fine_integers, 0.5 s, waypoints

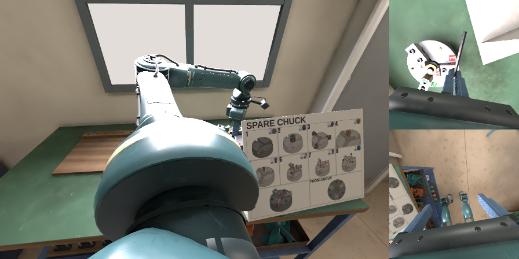R 475 -74 333, 0 0 -100, 0 -100 0, 110. L 305 576 122, 1 0 -100, -58 -82 -1, 5. Base. Head 80 34. Camera 45 87 488, 15 82 -56, 98 -18 0
47471,-7382,33253,-31406,5,-12,11000,30531,57579,12180,-29882,9480,-115,523,0,0,0,13905,5897

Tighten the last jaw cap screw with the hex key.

47478,-7369,33249,-31410,14,14,11000,29927,57926,12151,-30081,8829,-102,2023,-56,6,2,13752,5869
